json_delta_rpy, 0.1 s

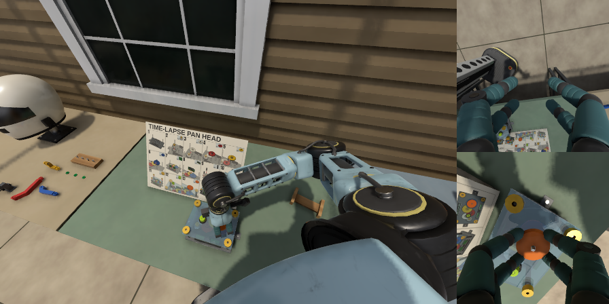R 301 -115 99, -1 0 -100, -96 26 1, 24, tips 21 -19 130, 19 21 130, -19 21 130, -19 -20 130. L 236 472 371, 0 0 -100, 82 57 0, 40, tips 19 28 131, 19 -28 131, -19 -28 131, -19 27 131. Base. Head -30 48. Camera 120 -38 675, 58 -34 -74, -50 -87 0

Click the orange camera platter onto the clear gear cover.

{"right": {"position": {"x": 0.0, "y": 0.0, "z": 0.9}, "grip": 0.08}}
